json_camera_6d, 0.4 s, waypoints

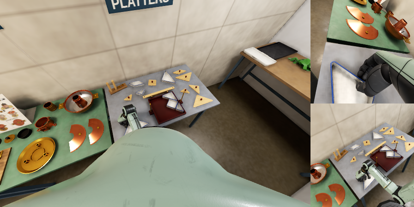R -239 185 909, 25 57 78, -94 -6 34, 18, tips 19 37 148, 31 74 150, 8 75 150, -13 48 80. Base. Camera 1716, 0 -54 -84
{"arm": {"position": [-0.239, 0.185, 0.909], "rotation": [-0.244, 0.817, -0.523, -0.937, -0.059, 0.345], "gripper": 0.018, "thumb": [0.019, 0.037, 0.148], "index": [0.031, 0.074, 0.150], "middle": [0.008, 0.075, 0.150], "ring": [-0.013, 0.048, 0.080]}, "base": [0.000, 0.000, 0.000]}

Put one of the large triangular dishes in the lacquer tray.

{"arm": {"position": [-0.239, 0.188, 0.915], "rotation": [-0.244, 0.818, -0.521, -0.937, -0.061, 0.344], "gripper": 0.018, "thumb": [0.019, 0.038, 0.148], "index": [0.031, 0.074, 0.150], "middle": [0.009, 0.075, 0.150], "ring": [-0.013, 0.048, 0.080]}, "base": [0.000, 0.000, 0.000]}
